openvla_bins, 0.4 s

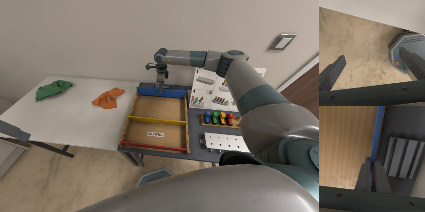R 13 -118 796, 0 61 79, 11 -78 61, 8. L -542 123 363, 0 61 79, 96 -22 17, 128. Base. Head -16 52. Camera 627, 0 -61 -79

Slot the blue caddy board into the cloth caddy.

128 133 134 128 128 128 14 128 128 128 128 128 128 255 128 128 128 128 128
